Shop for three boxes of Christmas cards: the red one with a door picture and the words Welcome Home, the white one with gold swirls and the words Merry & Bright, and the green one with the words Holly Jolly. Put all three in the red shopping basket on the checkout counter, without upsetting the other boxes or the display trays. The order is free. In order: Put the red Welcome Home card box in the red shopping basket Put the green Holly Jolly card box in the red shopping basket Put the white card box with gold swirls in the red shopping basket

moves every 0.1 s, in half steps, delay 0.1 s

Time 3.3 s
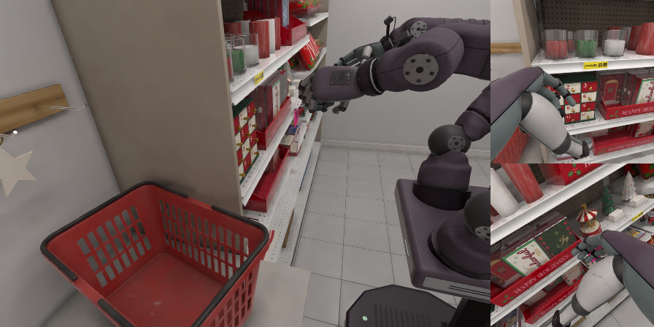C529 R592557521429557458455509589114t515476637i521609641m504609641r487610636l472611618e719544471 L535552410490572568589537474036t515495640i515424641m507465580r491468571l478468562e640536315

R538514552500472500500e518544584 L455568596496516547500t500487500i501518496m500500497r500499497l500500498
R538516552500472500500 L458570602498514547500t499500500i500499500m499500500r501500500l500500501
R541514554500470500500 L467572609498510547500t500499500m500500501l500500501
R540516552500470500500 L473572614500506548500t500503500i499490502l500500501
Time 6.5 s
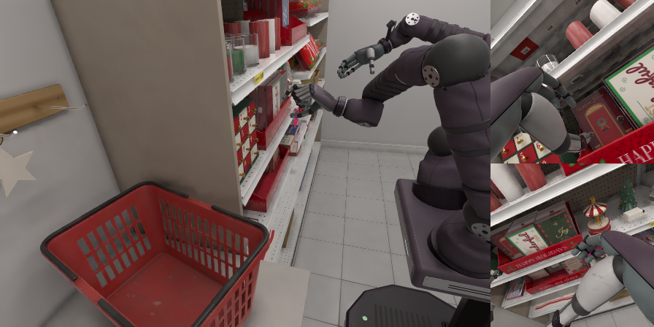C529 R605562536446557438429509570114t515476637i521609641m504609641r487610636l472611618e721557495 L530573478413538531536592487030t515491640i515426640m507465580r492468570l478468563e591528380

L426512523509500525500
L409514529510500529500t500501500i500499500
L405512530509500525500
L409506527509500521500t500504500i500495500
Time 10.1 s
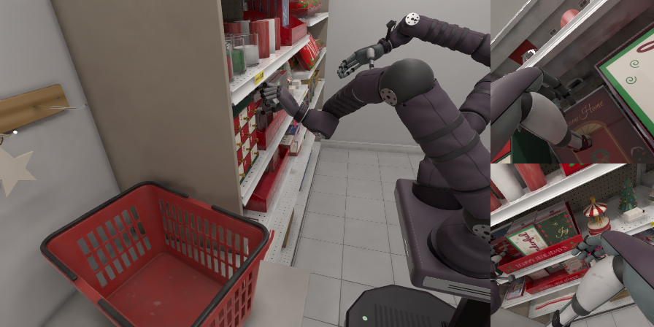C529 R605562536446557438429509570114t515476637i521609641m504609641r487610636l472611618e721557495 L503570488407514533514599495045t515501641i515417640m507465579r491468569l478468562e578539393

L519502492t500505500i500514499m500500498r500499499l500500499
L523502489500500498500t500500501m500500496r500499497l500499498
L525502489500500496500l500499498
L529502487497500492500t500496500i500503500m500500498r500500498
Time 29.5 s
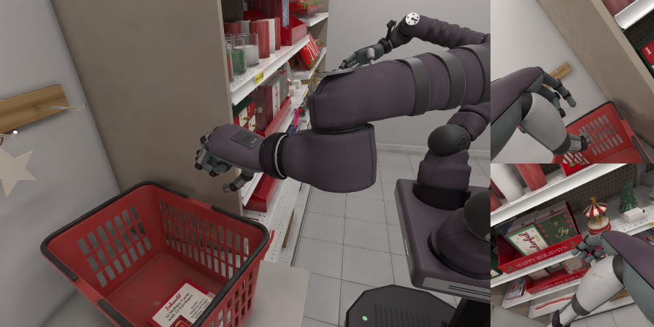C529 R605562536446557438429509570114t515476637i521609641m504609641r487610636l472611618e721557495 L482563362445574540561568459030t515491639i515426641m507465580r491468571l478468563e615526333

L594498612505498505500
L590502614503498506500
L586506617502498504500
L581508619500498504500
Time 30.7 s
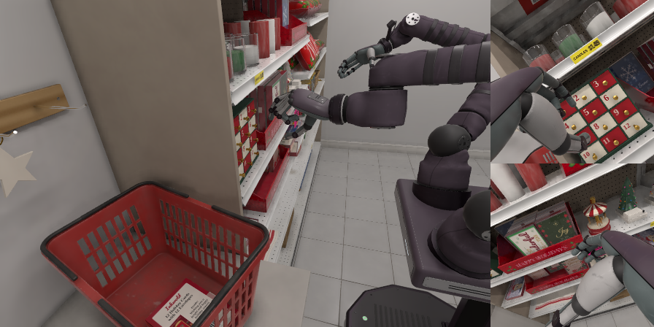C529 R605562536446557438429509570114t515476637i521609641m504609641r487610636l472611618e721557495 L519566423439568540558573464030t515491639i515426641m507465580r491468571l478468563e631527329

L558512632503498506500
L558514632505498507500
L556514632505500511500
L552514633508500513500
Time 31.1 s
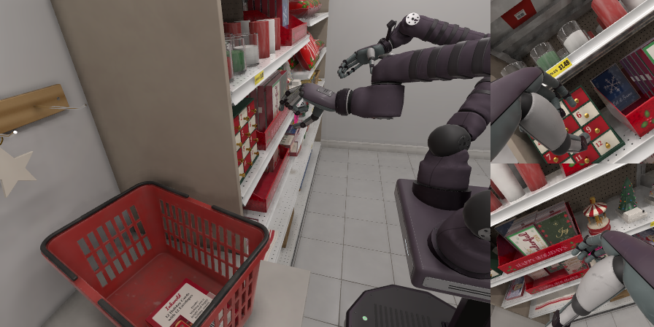C529 R605562536446557438429509570114t515476637i521609641m504609641r487610636l472611618e721557495 L526568442436565540556576466030t515491639i515426641m507465580r491468571l478468563e621524336

L546514635510500517500
L534514635513498521500
L522516632515498524500
L506516620517498526500
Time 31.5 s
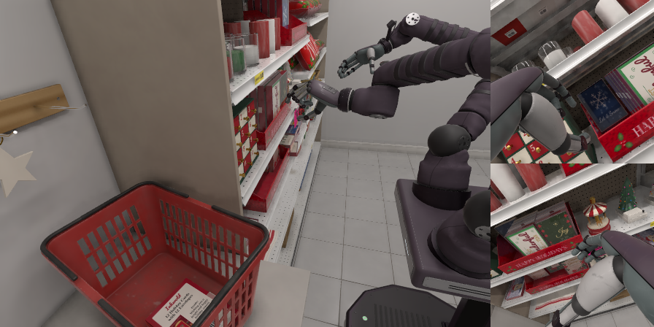C529 R605562536446557438429509570114t515476637i521609641m504609641r487610636l472611618e721557495 L532570463430556543548583470030t515491639i515426641m507465580r491468571l478468563e606522351

L496514603517500524500
L492510571512500519500
L493506539
L496502515505500505500
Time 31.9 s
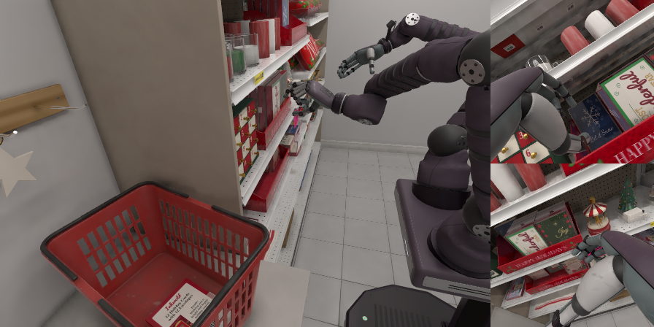C529 R605562536446557438429509570114t515476637i521609641m504609641r487610636l472611618e721557495 L531571478424545546539589476030t515491639i515426641m507465580r491468571l478468563e596524366

hold
hold
hold
L474502505502500504500
L448506516503500506500
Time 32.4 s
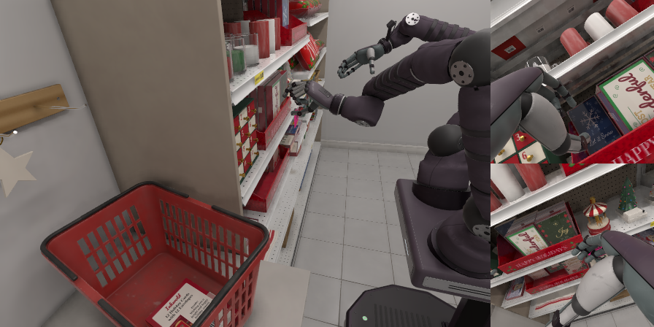C529 R605562536446557438429509570114t515476637i521609641m504609641r487610636l472611618e721557495 L531571478424544547538590477030t515491639i515426641m507465580r491468571l478468563e595525368

L411510527505500509500e457522547
L389512535507500511500t500502500i500498500
L374512539507500511500
L370510542507500509500t500506500i500494500
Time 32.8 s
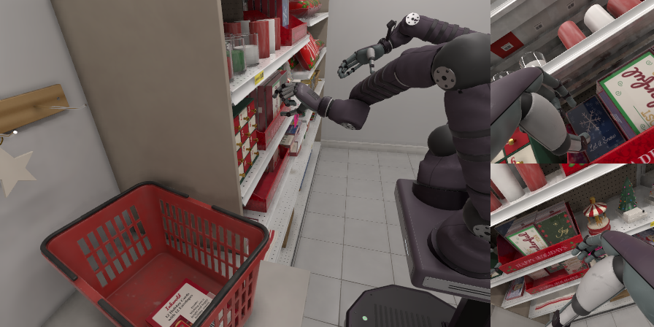C529 R605562536446557438429509570114t515476637i521609641m504609641r487610636l472611618e721557495 L517573483422539548534592480032t515492639i515425641m507465580r491468571l478468563e587529376

L370506540505500507500t500508500i500492500
L374504537t500505500i500494500
L381504532502500504500t500513500i500486500
L391502529t500505500i500494500
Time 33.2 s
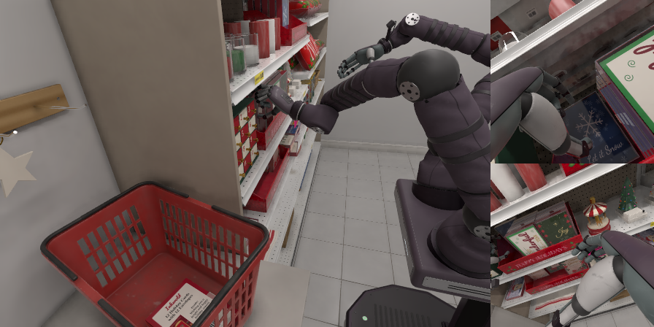C529 R605562536446557438429509570114t515476637i521609641m504609641r487610636l472611618e721557495 L497574490420536549531593482043t515499640i515417641m507465580r491468571l478468563e578536384

L408500521t500512500i500488500
L425498517
L443498513
L453498512
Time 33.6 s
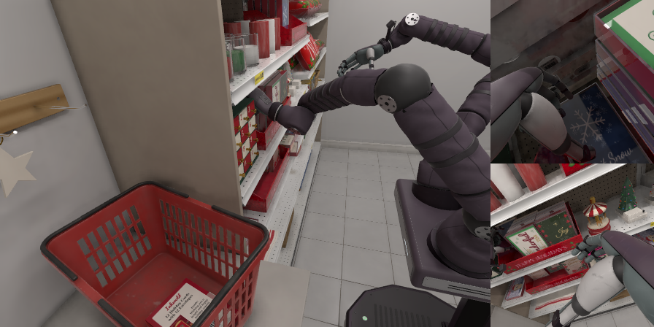C529 R605562536446557438429509570114t515476637i521609641m504609641r487610636l472611618e721557495 L482574494420535549530594482063t515512640i515404641m507465580r491468571l478468563e572541389

L461498511
L469498508
L476498505
L478500505
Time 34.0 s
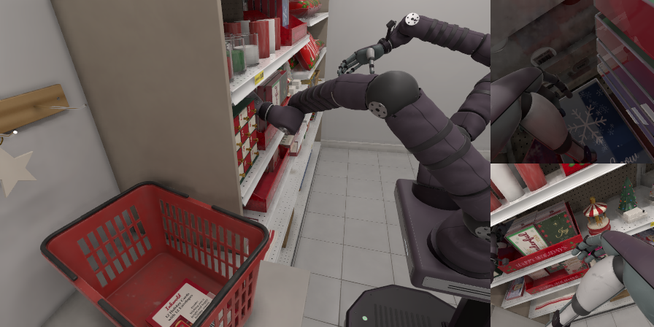C529 R605562536446557438429509570114t515476637i521609641m504609641r487610636l472611618e721557495 L476574496420534549530594483063t515513640i515404641m507465580r491468571l478468563e570544391

L480500502
L484500502t500501500i500498500
L496498498
L507494495498500498500t500504500i500496500
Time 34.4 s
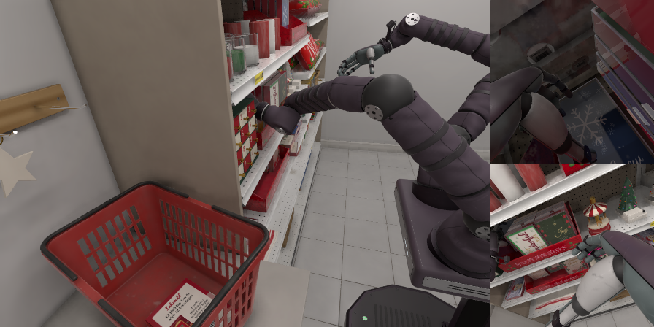C529 R605562536446557438429509570114t515476637i521609641m504609641r487610636l472611618e721557495 L473574497420534549530594482064t515513640i515403641m507465580r491468571l478468563e569546392

L525486489495500493500
L534478484492500487500t500505500i500494500
L534468482490500483500t500504499
L524462485488500481500
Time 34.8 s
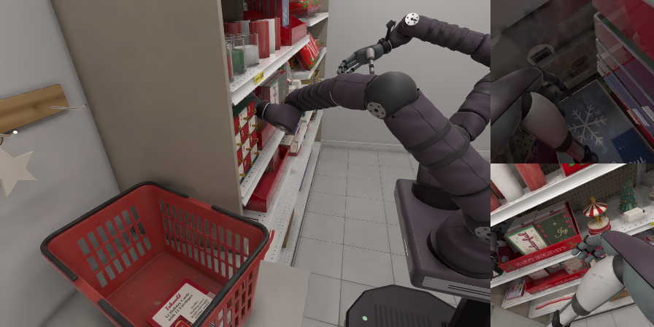C529 R605562536446557438429509570114t515476637i521609641m504609641r487610636l472611618e721557495 L476573496421539548533592480072t515518639i515397641m507465580r491468571l478468563e572542389

L515468490490500485500
hold
hold
hold
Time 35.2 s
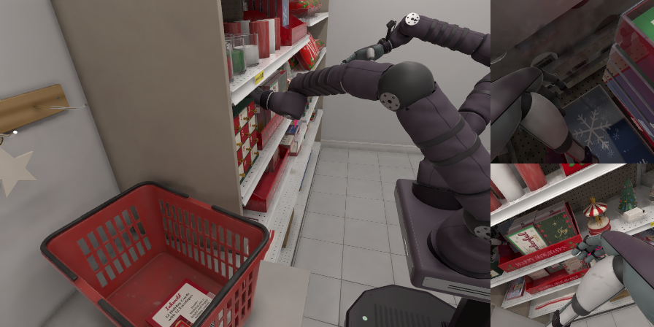C529 R605562536446557438429509570114t515476637i521609641m504609641r487610636l472611618e721557495 L479569495424547546540588476075t515520639i515396641m507465580r491468571l478468563e575539387

hold
hold
hold
L486500502500500496500t500504499i500496500
L470502506497500492500i500495500
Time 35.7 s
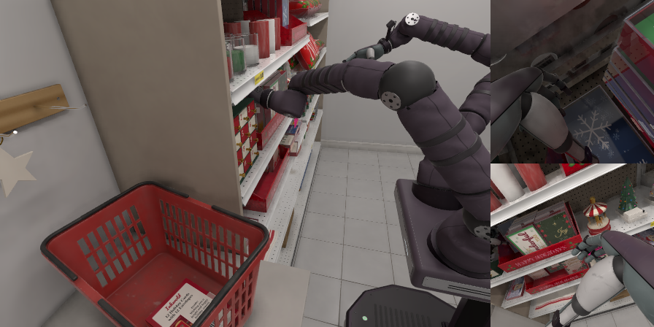C529 R605562536446557438429509570114t515476637i521609641m504609641r487610636l472611618e721557495 L479569495425548546541588475076t515521639i515395641m507465580r491468571l478468563e575539387

L455504511495500491500t500504499
L449506512495502491500
L459512511
L475520507498502496500
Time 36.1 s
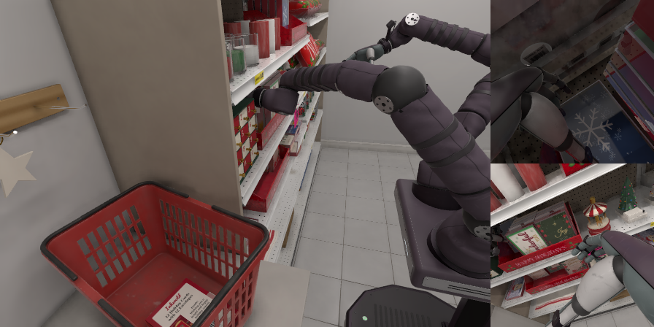C529 R605562536446557438429509570114t515476637i521609641m504609641r487610636l472611618e721557495 L471571497428553545545585473082t515525637i515391641m507465580r491468571l478468563e573542391

L490520501
L502514496
L515504490
L525498489502500502500
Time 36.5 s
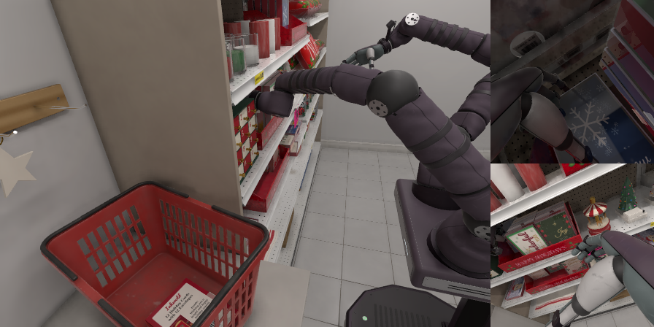C529 R605562536446557438429509570114t515476637i521609641m504609641r487610636l472611618e721557495 L470574497428553545546585472082t515525637i515390641m507465580r491468571l478468563e572543392

L535494486502500504500
L541494485503500506500
L544494483503500506500
L546496482503500506500i500501500
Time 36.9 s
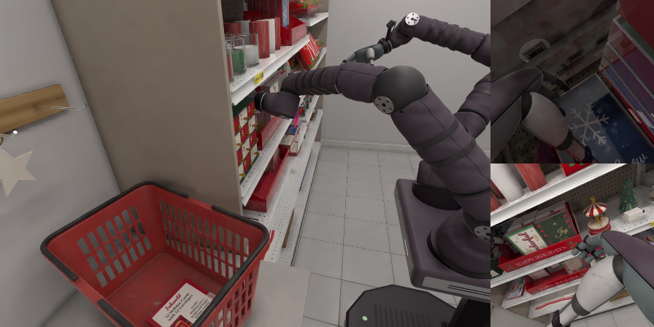C529 R605562536446557438429509570114t515476637i521609641m504609641r487610636l472611618e721557495 L477573495427551545543586474082t515525637i515390641m507465580r491468571l478468563e574540389

L546498482503498506500
L544500483504498503500
L542500483502500504500
L536500484502500504500e508488481
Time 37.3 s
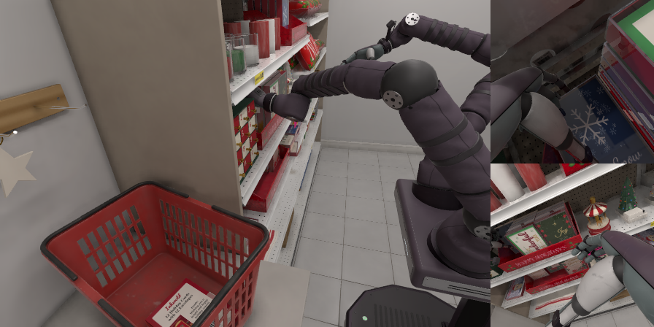C529 R605562536446557438429509570114t515476637i521609641m504609641r487610636l472611618e721557495 L483573493425548546541588475082t515525637i515391641m507465580r491468571l478468563e577537386

L527496487
L515492492t500497501i500501500
L507484495502500502500t500498501i500502500
L510478497502500504500t500493502i500505500
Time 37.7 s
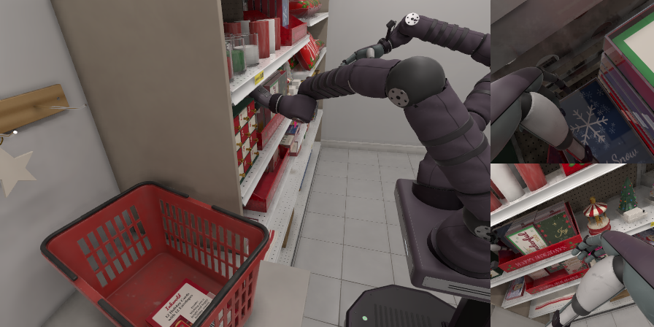C529 R605562536446557438429509570114t515476637i521609641m504609641r487610636l472611618e721557495 L486572492425547546540588476080t515523638i515392641m507465580r491468571l478468563e577536384

L527480493503500506500i500505500
L551486486505500505500t500490501i500510500
L578492479505500507500t500489501i500512500
L599496472505500507500t500496502i500504501m500500499r500500499
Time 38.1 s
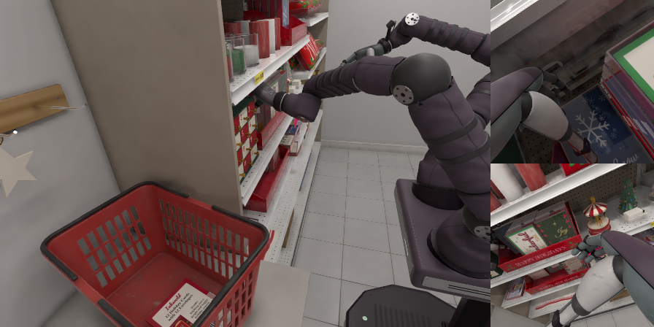C529 R605562536446557438429509570114t515476637i521609641m504609641r487610636l472611618e721557495 L492569491423544547538590478064t515513639i515403641m507465580r491468571l478468563e580534382

L619502464505500507500t500486504i500514501m500500496r500499497l500499498
L630508458t500498499i500509500m499500500r500500499l499500500
L635518454t500499497i500509499m500500501r500500501l500500501
L640526455498500498500t500501497i500511499
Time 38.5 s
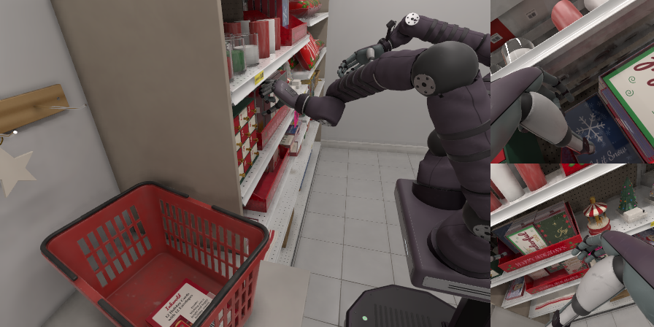C529 R605562536446557438429509570114t515476637i521609641m504609641r487610636l472611618e721557495 L511570485422540548534592480051t515506641i515415641m506465579r491468569l478468562e588529376

L638536459495500495500t500492499i500511500
L637544464493498491500t500489500i500505500
L631558470492498487500t500489500i500503500
L626572479490498485500t500497500i500504499l500500499
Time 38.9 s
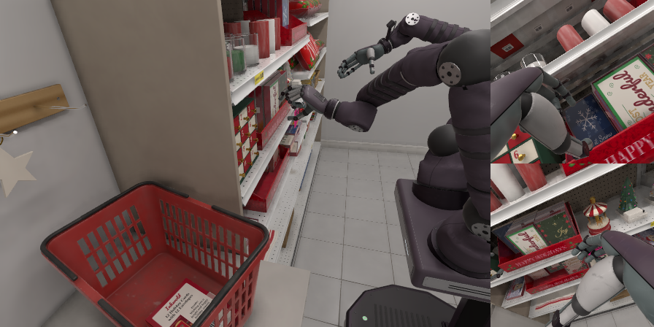C529 R605562536446557438429509570114t515476637i521609641m504609641r487610636l472611618e721557495 L533577480423544547538590478037t515496640i515423641m507465580r491468570l478468563e595525372

L612588493488496483500t500490500i501517496m500500498r500500497l500500498
L595604507487494479500t500499500i500501500m499500500r500500499l499500500
L571620524487492479500t500498500i500495501m500500501r500500501l500500501
L549628536490490481500t500501500r500500502l500500501
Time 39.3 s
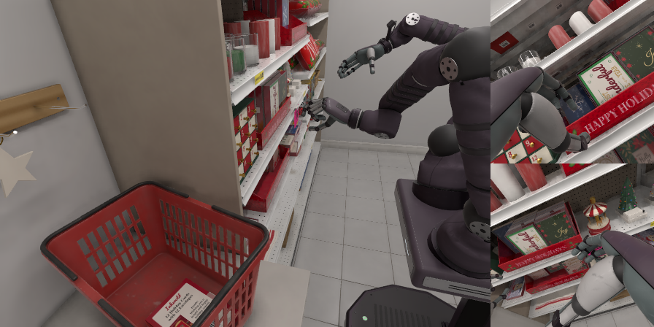C529 R605562536446557438429509570114t515476637i521609641m504609641r487610636l472611618e721557495 L550595481428555542548583473030t515491640i515427640m506465580r491468570l478468563e596526380

L526634549492488487500r500500501e457558632
L507634558495488493500e455574642
L490632566498486502500
L476628569503486510500
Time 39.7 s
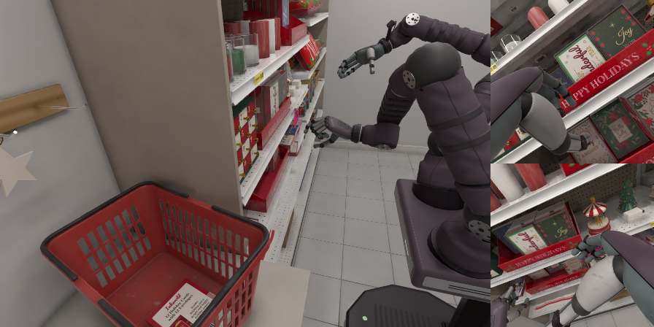C529 R605562536446557438429509570114t515476637i521609641m504609641r487610636l472611618e721557495 L551616490427559535553581475031t515491640i515425640m507465580r491468570l478468563e589536401

L464622573508484519500
L454612572511484527500
L451594564514486531500
L454572552513488529500
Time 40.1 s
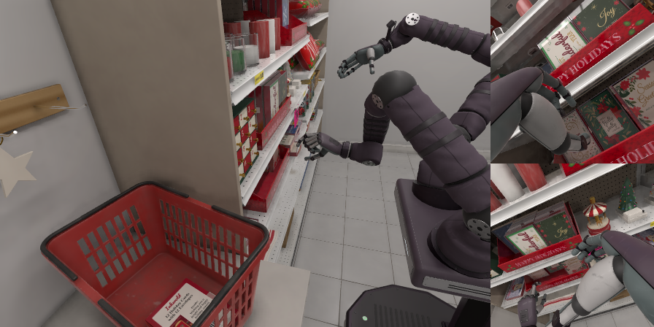C529 R605562536446557438429509570114t515476637i521609641m504609641r487610636l472611618e721557495 L545632500418548531545588482031t515491640i515425640m507465580r491468570l478468563e586555424

L470544532511494521500
L484522514
hold
hold
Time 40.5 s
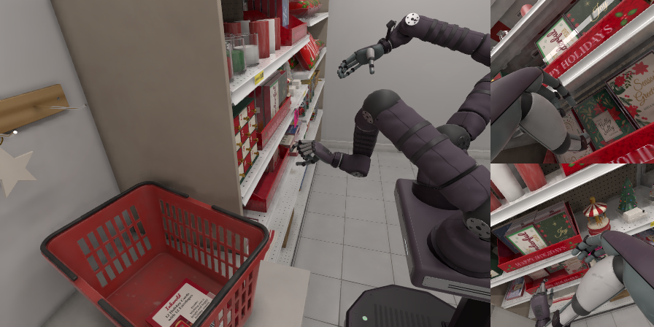C529 R605562536446557438429509570114t515476637i521609641m504609641r487610636l472611618e721557495 L540637504413539531537592487031t515491640i515425640m507465580r491468570l478468563e587565432

hold
L477502507503500508500
L452506516506500515500
L424512525507500523500
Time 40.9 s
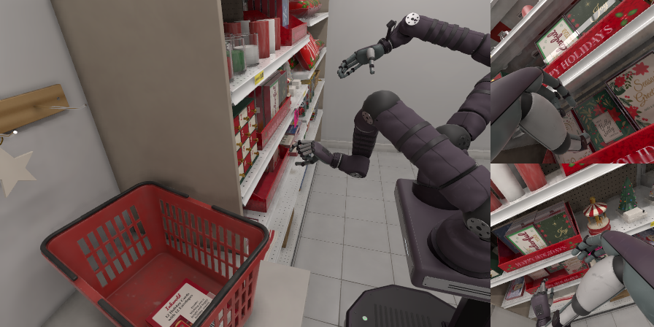C529 R605562536446557438429509570114t515476637i521609641m504609641r487610636l472611618e721557495 L538637505412536531534593488031t515491640i515425640m507465580r491468570l478468563e587567433

L411514529509500527500t500501500i500499500
L407512529509500523500
L409506529506500517500t500504500i500496500
L415500526
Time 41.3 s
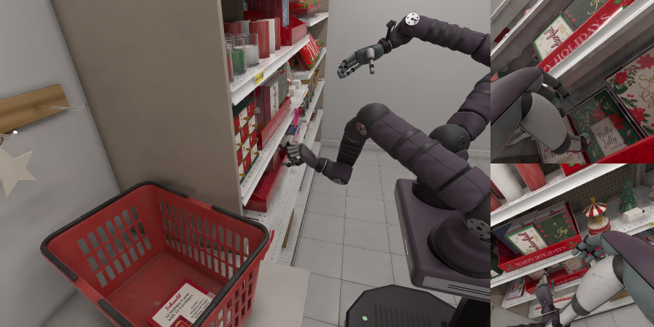C529 R605562536446557438429509570114t515476637i521609641m504609641r487610636l472611618e721557495 L523639510408523532522597493033t515492640i515424640m507465580r491468570l478468563e584578437

L422496525503500506500t500506499i500494500
L436494520t500508499i500492500
L450490516t500505500i500495500
L461486511t500510500i500490500
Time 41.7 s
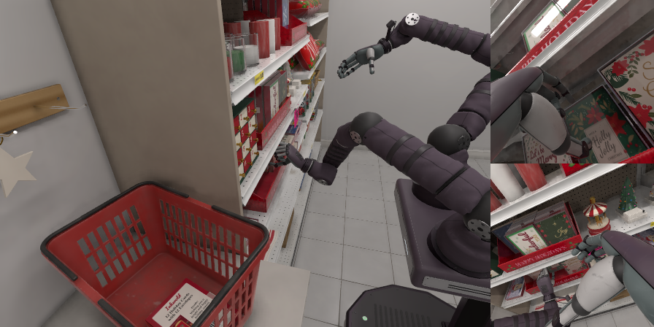C529 R605562536446557438429509570114t515476637i521609641m504609641r487610636l472611618e721557495 L512638514408521532520598494045t515500639i515416640m507465580r491468570l478468563e581583437

L467486508t500506500i500494500
L467486508t500513500i500487500
L467486508t500505500i500495500
L463486510t500509500i500491500
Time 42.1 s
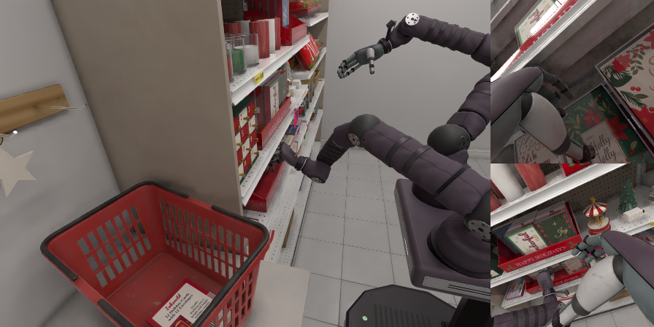C529 R605562536446557438429509570114t515476637i521609641m504609641r487610636l472611618e721557495 L506636516408521532520598494063t515512640i515404641m507465580r491468570l478468563e580584436

L459486513
L455488513t500505500
L455492513
L465502508
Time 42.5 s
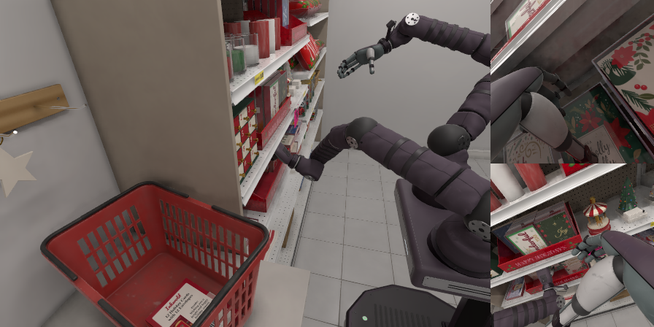C529 R605562536446557438429509570114t515476637i521609641m504609641r487610636l472611618e721557495 L499635519408521532520598494071t515518640i515399641m507465580r491468570l478468563e578586436

L480510504
L494514501
L502512498
L509508495
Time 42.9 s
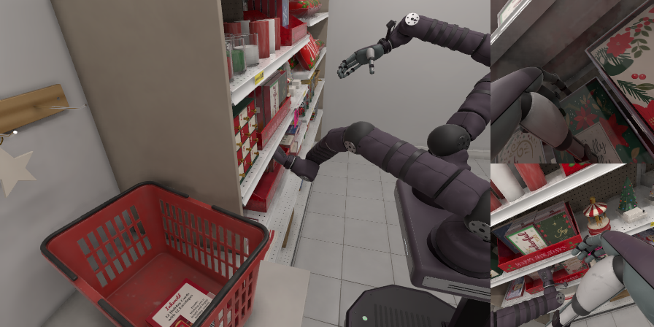C529 R605562536446557438429509570114t515476637i521609641m504609641r487610636l472611618e721557495 L497637520408521532520598493071t515518640i515399641m507465580r491468570l478468563e577589436

L517504492
L527500489
L533498486
L535500486
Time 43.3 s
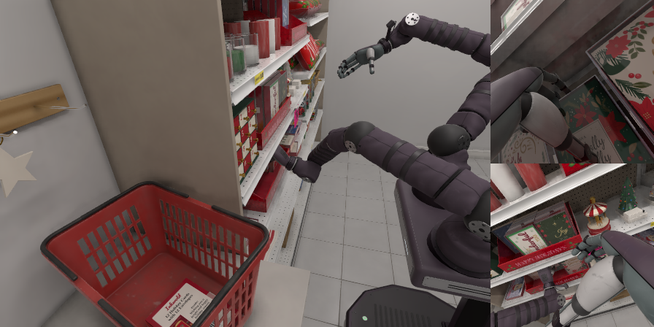C529 R605562536446557438429509570114t515476637i521609641m504609641r487610636l472611618e721557495 L500637518408521532520598494072t515518640i515397640m507465580r491468570l478468563e578588436

L535500486
L533500486i500502500
L531500486
L523490489503500508500
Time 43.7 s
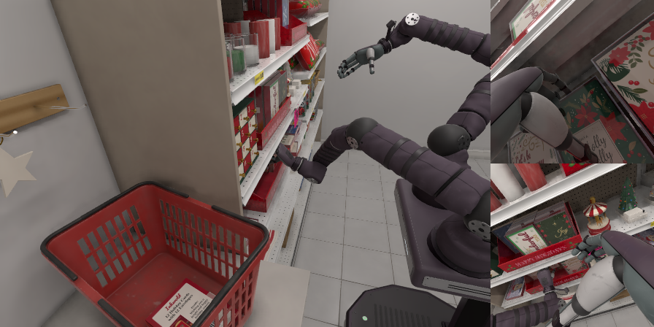C529 R605562536446557438429509570114t515476637i521609641m504609641r487610636l472611618e721557495 L505638517408521533520598494071t515518640i515398640m507465580r491468570l478468563e579585437

L515480494504500514500
L515480494506500517500
L521488491506500517500i500502500
L525496489t500496501i500506501m500500498r500500499l500500499
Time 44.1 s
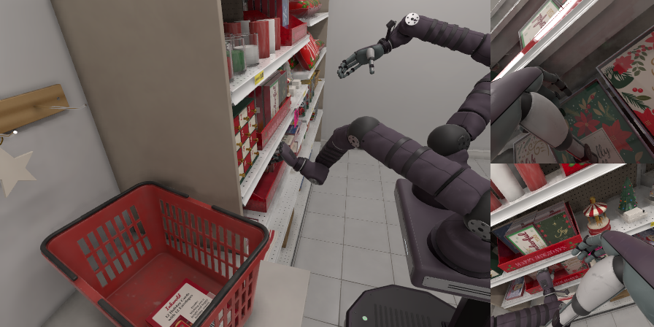C529 R605562536446557438429509570114t515476637i521609641m504609641r487610636l472611618e721557495 L508635516407513533513599496070t515518640i515400640m507465580r491468570l478468563e581586438

L525498489t500489503i500512501m500500496r500500496l500500497
L521496489t500477504i500524500m500500496
L517496492500500500500t501474503i501526498m500500496r500500496l500500497
L515494492500500498500t501466498i502531494m500500496r500499496l500499497
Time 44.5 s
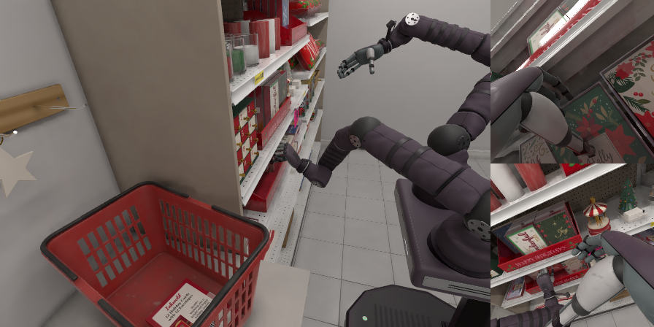C529 R605562536446557438429509570114t515476637i521609641m504609641r487610636l472611618e721557495 L511635514406511533510599497034t516495644i516427640m507465575r491468566l478468559e582586438

L513494492499500494500t501478497i501518496m500500496l500499497
L515492492497500490500t501475493i501519494m500500496r500499497l500499497
L519494492496500486500t501476492i501519493m500500496r500499497l500499497
L525494491494500481500t501482494i501516495m500500496r500499497l500499497
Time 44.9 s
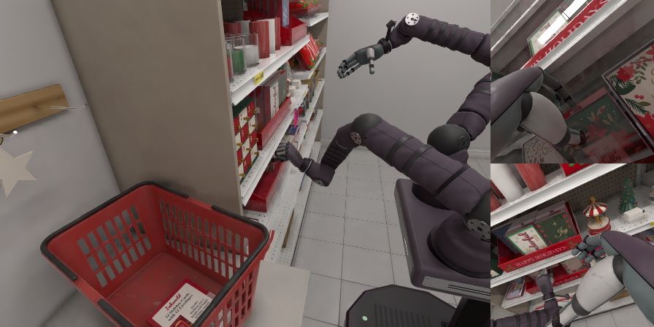C529 R605562536446557438429509570114t515476637i521609641m504609641r487610636l472611618e721557495 L514635514407516533516599495013t516479639i516438638m507465570r491466561l478467555e582582437

L527496489491500477500t500490498i500509498m500500498e493454477
L527498489490500471500t500498501i500502500m500500501r500500501l500500501
L525500487488500469500t500496501i500504500m500500503r500501502l500501502
L525502489488500467500t501498500i501502499
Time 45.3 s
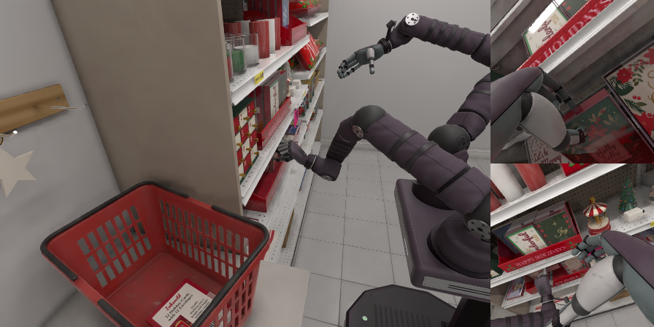C529 R605562536446557438429509570114t515476637i521609641m504609641r487610636l472611618e721557495 L517636512410530532529595490015t515481640i516438639m507465570r491466561l478467555e581574433

L523504491488500469500t501493500i501506499m500500501
L521508491490500469500t501496500i501503499
L515510492490500471500t500498500i500500499
L511508495493500479500i500499499
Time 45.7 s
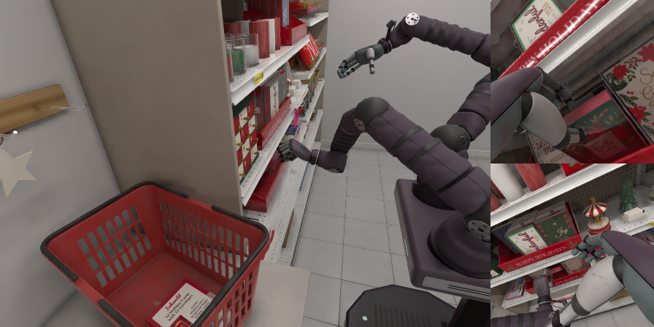C529 R605562536446557438429509570114t515476637i521609641m504609641r487610636l472611618e721557495 L521638511417548529546588484013t516480641i516439638m507465571r491467562l478467556e580568429

Lt500499499
hold
hold
hold
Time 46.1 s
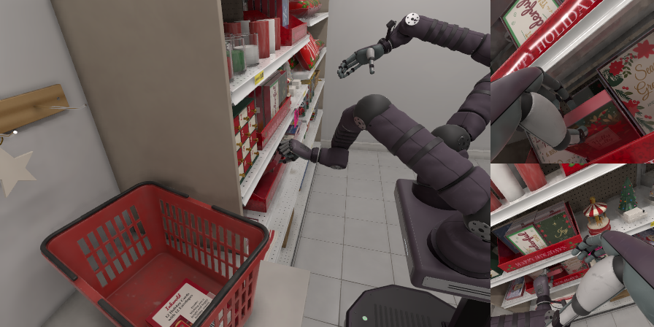C529 R605562536446557438429509570114t515476637i521609641m504609641r487610636l472611618e721557495 L522639511419552529549586483013t516480640i516438638m507465571r491467562l478467556e579566428

Lt500498500
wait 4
Lt500499500
hold
Lt500500501
hold
hold
Lt500500499
Lt500500499
hold
hold
Lt500499500
Lt500498500
Lt500497500
hold
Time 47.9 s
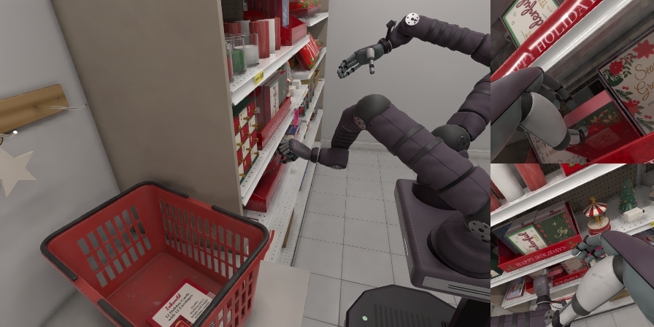C529 R605562536446557438429509570114t515476637i521609641m504609641r487610636l472611618e721557495 L522639511419552529549586483014t516481640i516438638m507465571r491467562l478467556e579566427

Lt500497500
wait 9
Lt501498500
hold
hold
Lt500499500
hold
hold
Lt500499500
hold
hold
Lt500499500
hold
Lt500499500
Lt500500499
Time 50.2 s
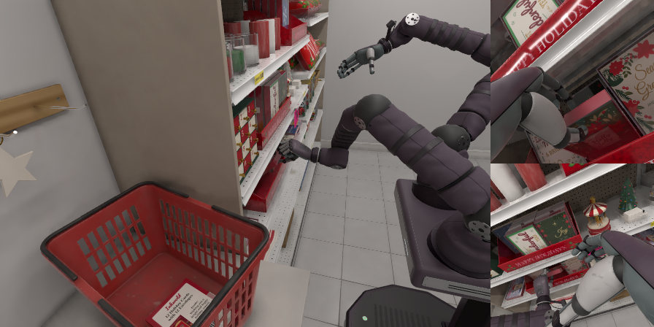C529 R605562536446557438429509570114t515476637i521609641m504609641r487610636l472611618e721557495 L522639511419552529549586483014t516480640i516438638m507465571r491467562l478467556e579566427

Lt500500499
Lt500501500
Lt500499500
hold
Lt500498500
Lt500498500
hold
Lt500498500
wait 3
